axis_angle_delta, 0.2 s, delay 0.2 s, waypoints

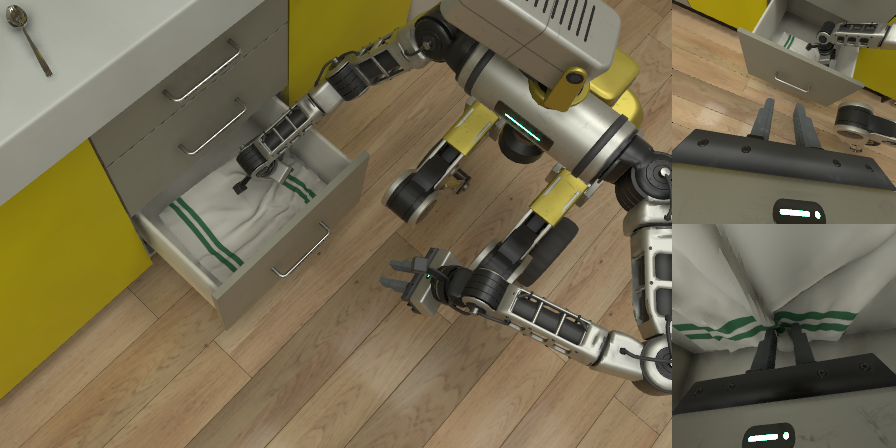R 245 -458 176, -47 -7 -88, 14 -99 0, 22. L 398 -12 560, 14 -70 -70, -98 -20 0, 28. Camera 829 137 1765, -33 -22 -92, -68 73 6

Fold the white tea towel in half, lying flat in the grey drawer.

right position: 0.1 0.6 1.7; rotation: 0.13 0.85 0.50 0.3; gripper: 2.2
left position: 0.0 0.0 0.0; rotation: -0.34 0.08 -0.94 0.6
